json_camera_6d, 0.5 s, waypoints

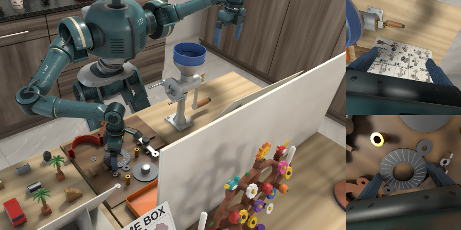R -214 158 1200, -8 79 61, 0 61 -79, 101. L 220 -309 1277, -7 78 62, 77 -35 54, 110. Base. Camera 1682, 7 -78 -62
{"right": {"position": [-0.214, 0.158, 1.200], "rotation": [0.997, 0.065, 0.047, -0.002, 0.614, -0.789], "gripper": 0.101}, "left": {"position": [0.220, -0.309, 1.277], "rotation": [-0.639, -0.511, 0.574, 0.766, -0.354, 0.537], "gripper": 0.110}, "base": [0.000, 0.000, 0.000]}

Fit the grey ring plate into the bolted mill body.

{"right": {"position": [-0.196, 0.087, 1.161], "rotation": [0.999, -0.030, -0.034, -0.004, 0.692, -0.722], "gripper": 0.094}, "left": {"position": [0.220, -0.309, 1.277], "rotation": [-0.639, -0.511, 0.574, 0.766, -0.355, 0.537], "gripper": 0.110}, "base": [0.000, 0.000, 0.000]}
